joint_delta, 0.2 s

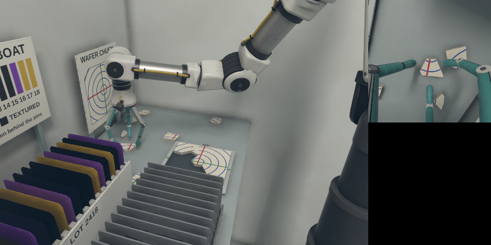R joints 12 30 4 83 28 -98 31, 464 -524 837, -1 0 -100, 78 -62 -1, 65, tips 0 -39 200, 34 19 200, -34 19 200. Torso joints 538. Base. Camera 458 304 1337, -21 -86 -47, -97 23 1

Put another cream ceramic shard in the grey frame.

R502497499494493507509499i499500500m500500500 B500500500
